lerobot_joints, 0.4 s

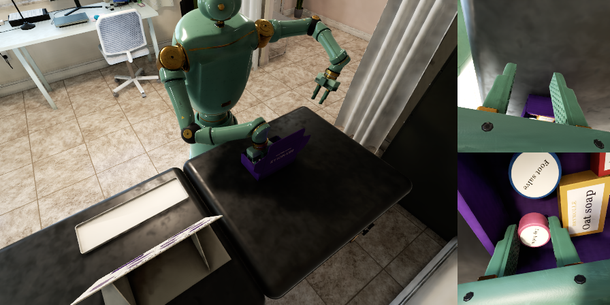R joints 57 12 -53 89 73 -122 95, 558 -67 707, 21 -1 -98, 1 100 -1, 34. L joints 74 86 -69 110 131 -87 -46, 432 386 819, 0 -37 -93, 100 -1 0, 40. Torso joints 199. Base. Camera 1070 -554 1578, -57 35 -74, 54 84 -2
{"right_j1.pos": 56.8, "right_j2.pos": 12.0, "right_j3.pos": -53.3, "right_j4.pos": 89.2, "right_j5.pos": 72.5, "right_j6.pos": -122.1, "right_j7.pos": 94.6, "right_grip.pos": 31, "left_j1.pos": 73.9, "left_j2.pos": 86.0, "left_j3.pos": -69.0, "left_j4.pos": 109.8, "left_j5.pos": 130.9, "left_j6.pos": -87.0, "left_j7.pos": -45.8, "left_grip.pos": 37, "t1.pos": 198.6, "forward.pos": 0.0, "left.pos": 0.0, "turn_left.pos": 0.0}

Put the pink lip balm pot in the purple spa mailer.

{"right_j1.pos": 56.2, "right_j2.pos": 11.6, "right_j3.pos": -53.8, "right_j4.pos": 87.4, "right_j5.pos": 70.0, "right_j6.pos": -119.1, "right_j7.pos": 92.5, "right_grip.pos": 22, "left_j1.pos": 73.8, "left_j2.pos": 86.0, "left_j3.pos": -69.0, "left_j4.pos": 109.7, "left_j5.pos": 130.9, "left_j6.pos": -87.0, "left_j7.pos": -45.9, "left_grip.pos": 37, "t1.pos": 198.6, "forward.pos": 0.0, "left.pos": 0.0, "turn_left.pos": 0.0}
